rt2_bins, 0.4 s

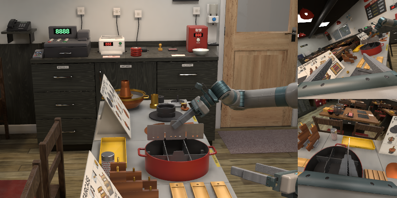R 673 -135 180, 75 21 -62, 27 -96 0, 2. L 360 444 265, 84 -53 -7, -53 -81 -24, 128. Base. Camera 398 1655 829, 21 -94 -28, -98 -21 0

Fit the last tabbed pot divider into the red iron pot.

0 127 128 124 128 128 128 255 128 128 128 128 128 128 0 128 128 128
